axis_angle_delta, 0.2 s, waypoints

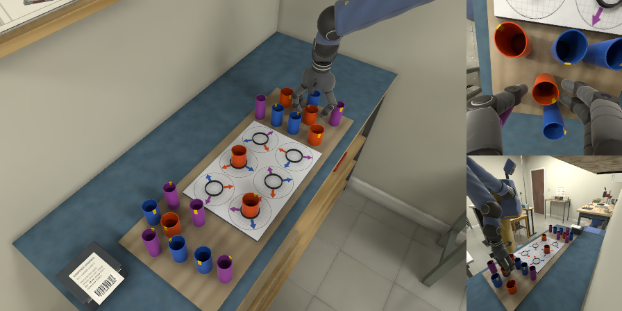R 179 -986 69, -1 0 -100, 77 -64 0, 62, tips 0 -43 177, 15 41 178, -15 42 178. Camera 583 -109 887, -9 -65 -76, -99 13 0

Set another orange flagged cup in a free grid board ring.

position: 0.0 0.0 0.1; rotation: -0.99 0.11 0.12 0.3; gripper: 3.7; thumb: 0.0 1.0 0.0; index: 0.0 -1.0 0.0; middle: 0.0 -1.1 0.0
